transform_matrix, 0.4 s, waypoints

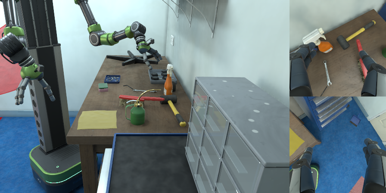R 668 -382 1091, 45 -17 -88, 16 -95 26, 126, tips 0 -75 146, 12 74 147, -12 74 147. L 719 321 1133, 55 32 -77, 26 -94 -21, 112, tips 0 65 146, 12 -64 146, -12 -64 146. Camera 1553 -701 1481, -61 69 -40, 74 67 3
right matrix: 0.880 0.157 0.448 0.668 0.254 -0.953 -0.167 -0.382 0.401 0.260 -0.878 1.091; gripper: 0.126; thumb: 0.000 -0.075 0.146; index: 0.012 0.074 0.147; middle: -0.012 0.074 0.147
left matrix: 0.791 0.262 0.553 0.719 0.087 -0.943 0.322 0.321 0.606 -0.207 -0.768 1.133; gripper: 0.112; thumb: 0.000 0.065 0.146; index: 0.012 -0.064 0.146; middle: -0.012 -0.064 0.146

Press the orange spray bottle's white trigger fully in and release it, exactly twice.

right matrix: 0.880 0.157 0.448 0.667 0.254 -0.953 -0.166 -0.383 0.401 0.260 -0.879 1.091
left matrix: 0.743 0.553 0.377 0.724 0.298 -0.778 0.553 0.364 0.599 -0.299 -0.743 1.136; thumb: 0.000 0.065 0.145
